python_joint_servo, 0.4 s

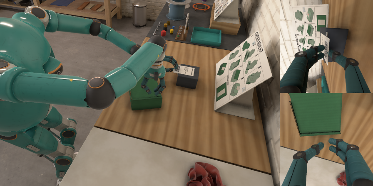R joints 103 47 -69 75 91 -93 52, 584 -133 136, 0 0 -100, 100 -3 0, 12, tips 0 -15 145, 12 14 146, -12 14 147. L joints 75 45 -63 75 -2 -19 77, 759 100 79, 87 -42 -28, -25 12 -96, 7, tips 0 11 145, 12 -12 147, -12 -12 147. Torso joints 432. Base. Camera 423 -755 742, 12 71 -70, 99 -15 1
right.servo_j([1.801, 0.823, -1.210, 1.311, 1.590, -1.631, 0.908])
right.gripper.move(0.012)
right.move_thumb(0.000, -0.015, 0.145)
right.move_index(0.012, 0.014, 0.146)
right.move_middle(-0.012, 0.014, 0.147)
left.servo_j([1.306, 0.789, -1.102, 1.311, -0.038, -0.331, 1.348])
left.gripper.move(0.007)
left.move_thumb(0.000, 0.011, 0.145)
left.move_index(0.012, -0.012, 0.147)
left.move_middle(-0.012, -0.012, 0.147)
torso.move(0.432)
base.move(0.000, 0.000, 0.000)

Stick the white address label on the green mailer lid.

right.servo_j([1.802, 0.823, -1.210, 1.312, 1.590, -1.632, 0.909])
left.servo_j([1.306, 0.781, -1.101, 1.298, -0.041, -0.326, 1.347])
left.gripper.move(0.011)
left.move_thumb(0.000, 0.015, 0.146)
left.move_middle(-0.012, -0.013, 0.147)
